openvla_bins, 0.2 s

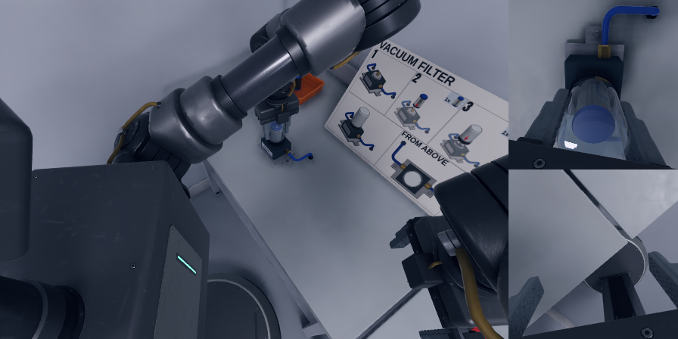R 229 165 373, 6 55 83, 4 83 -56, 110. L 66 -113 777, 6 55 83, 93 -34 16, 51. Base. Camera 1524, -6 -55 -83

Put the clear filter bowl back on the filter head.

128 128 128 128 128 128 255 128 128 128 131 159 174 103 128 128 128
